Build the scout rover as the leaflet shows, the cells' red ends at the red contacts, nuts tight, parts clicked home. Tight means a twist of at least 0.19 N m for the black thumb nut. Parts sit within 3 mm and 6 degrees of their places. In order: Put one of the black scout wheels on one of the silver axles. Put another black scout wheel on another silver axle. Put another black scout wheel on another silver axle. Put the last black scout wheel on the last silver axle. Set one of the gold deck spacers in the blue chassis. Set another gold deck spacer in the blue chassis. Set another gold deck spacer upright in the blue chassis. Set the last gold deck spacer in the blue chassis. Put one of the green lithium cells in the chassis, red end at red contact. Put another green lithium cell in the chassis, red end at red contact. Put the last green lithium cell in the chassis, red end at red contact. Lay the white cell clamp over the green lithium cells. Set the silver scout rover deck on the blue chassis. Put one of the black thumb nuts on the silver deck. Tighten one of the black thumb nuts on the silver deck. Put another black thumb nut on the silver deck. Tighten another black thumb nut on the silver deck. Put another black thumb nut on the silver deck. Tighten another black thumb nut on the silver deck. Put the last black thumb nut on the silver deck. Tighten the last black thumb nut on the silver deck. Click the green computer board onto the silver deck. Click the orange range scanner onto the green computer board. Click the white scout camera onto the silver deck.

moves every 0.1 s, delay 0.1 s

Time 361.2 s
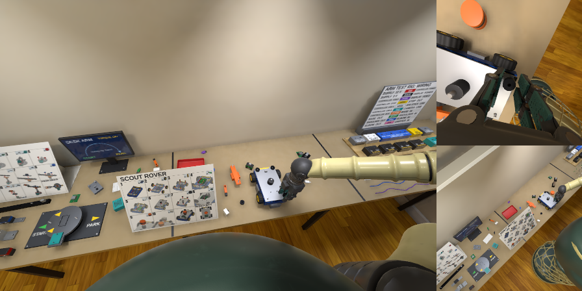C547 R583704353500600502533501405031e670580302

R499499500499449499500
R499500500500449500500
R499499500500449500500
R500499499500449499500
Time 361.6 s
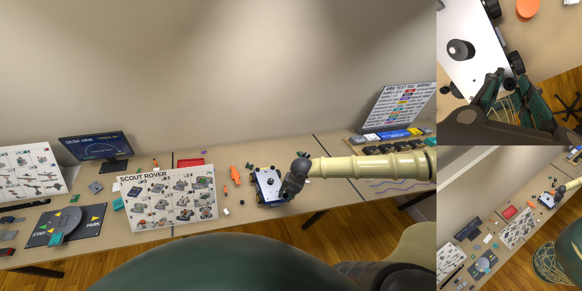C547 R583704353500600501589501455031e669578303

R500500499500449499500e498497503
R499500500500449499500
R499499500500450499500
R500499500499450499500e498496504
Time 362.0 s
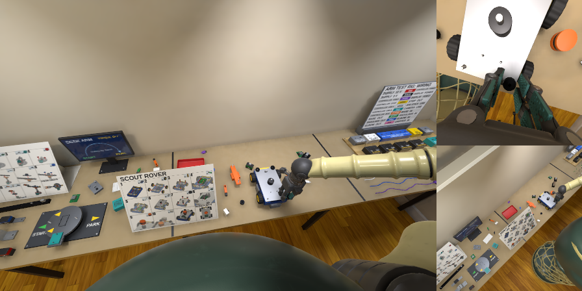C547 R583704352500600501595499531031e668576305

R500500500499459499500
R500500500500479500500
R499499500
hold
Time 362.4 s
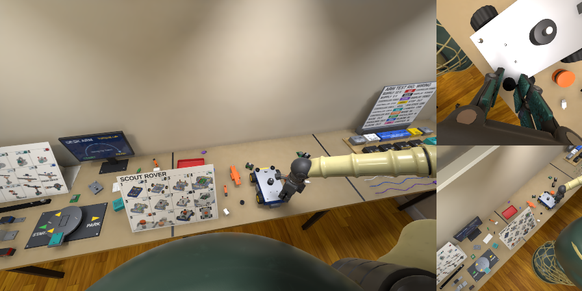C547 R583704353500600501564499577031e668575306

hold
R500500500500512500483
R500500500500525500500
R499500499500537500500
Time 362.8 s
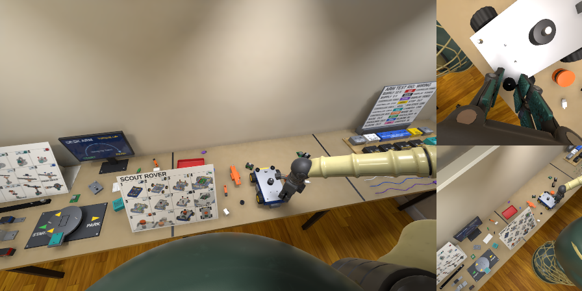C547 R583704352500600501569499572030e668575305

R499500499500546500500
R499499499500550500500e503507496
R499499499501551501500
R499499500501551501490
